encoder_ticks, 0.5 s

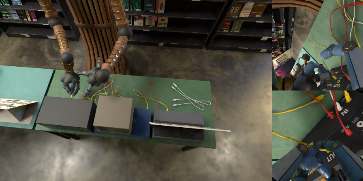R joints -5 2 -25 99 -19 -72 35, 657 -24 929, 57 -4 -82, 82 -6 57, 0, tips 0 16 152, 10 0 178, 0 -24 111, -10 0 179. L joints 44 23 -55 92 60 -115 -73, 545 126 1008, -37 -52 -77, 6 81 -58, 26, tips 0 22 162, 146 0 158, 0 -23 163, -145 0 159. Torso joints 588. Base. Camera 1104 538 2061, -41 -6 -91, -9 100 -3
1988,2075,1768,3179,1834,1224,2449,0,0,16,152,10,0,178,0,-24,111,-10,0,179,2550,2307,1427,3090,2728,738,1221,26,0,22,162,146,0,158,0,-23,163,-145,0,159,588,0,0,2048

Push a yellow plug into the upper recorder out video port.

1988,2083,1770,3170,1837,1225,2449,0,0,19,150,-6,1,169,0,-26,113,6,0,169,2550,2307,1427,3090,2728,738,1221,26,0,23,162,146,0,158,0,-23,163,-146,0,157,588,0,0,2048
